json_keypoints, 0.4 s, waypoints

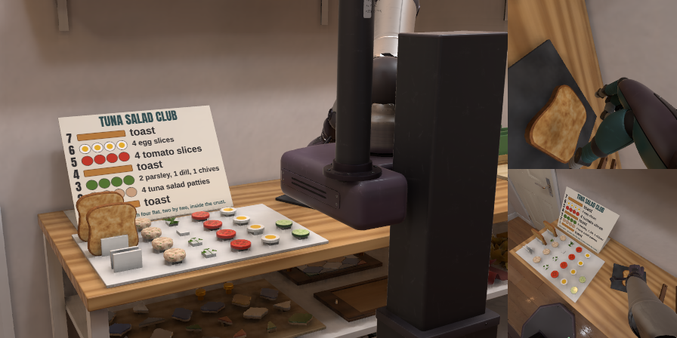R 660 -265 72, 21 -46 -86, 91 42 0, 72, tips 15 -13 123, 15 105 124, 6 44 77, -10 40 71, -21 38 63. Base. Camera -831 708 529, 87 -44 -24, -45 -89 -1
{"arm": {"points": [634.3, -210.1, 175.1, 618.1, -284.5, 71.5, 701.9, -246.0, 71.7], "thumb": [15.3, -12.7, 122.8], "index": [15.3, 104.6, 124.1], "middle": [5.9, 44.3, 77.1], "ring": [-10.2, 40.0, 70.7], "little": [-21.4, 38.3, 63.3]}, "base": [0.0, 0.0, 0.000]}

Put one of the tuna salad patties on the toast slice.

{"arm": {"points": [629.1, -186.1, 209.0, 620.4, -252.8, 103.9, 683.1, -226.0, 103.8], "thumb": [15.3, 3.4, 124.1], "index": [15.3, 88.4, 125.2], "middle": [5.8, 43.9, 74.7], "ring": [-10.3, 40.2, 65.8], "little": [-20.6, 38.6, 60.1]}, "base": [-0.1, 0.2, 0.000]}
